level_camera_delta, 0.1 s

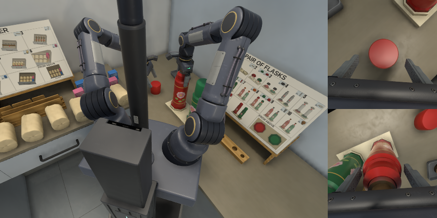R 127 596 786, 0 100 0, -29 0 96, 92. L -41 733 935, 41 91 -10, -25 0 -97, 100. Base. Camera 819, 3 73 68, 100 -4 0

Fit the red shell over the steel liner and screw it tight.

R500500500500463500500 L500500500 B500500500
